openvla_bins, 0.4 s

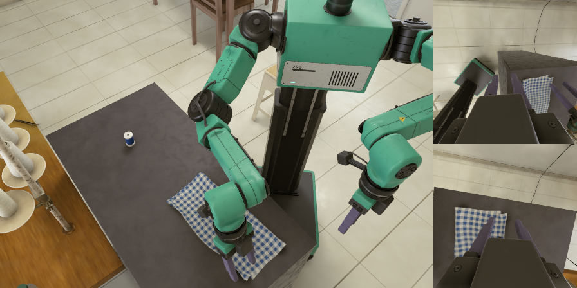R 62 290 811, 21 76 61, -74 53 -42, 48. L 302 183 792, -10 69 72, -73 44 -52, 29. Camera 872, 0 -62 -79

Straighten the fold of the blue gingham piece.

132 146 146 127 128 128 101 128 128 128 128 128 128 91
